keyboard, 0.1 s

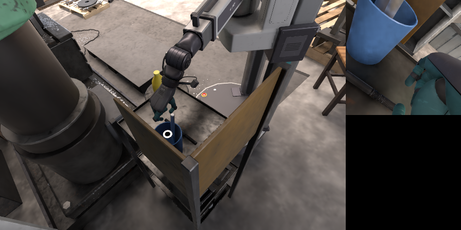R -98 599 458, 0 100 0, -72 0 -70, 16, tips 17 24 104, 17 72 106, 6 36 87, -8 31 79, -18 32 70. Camera 646, -10 79 61, 99 12 0

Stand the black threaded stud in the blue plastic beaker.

> f7 x1
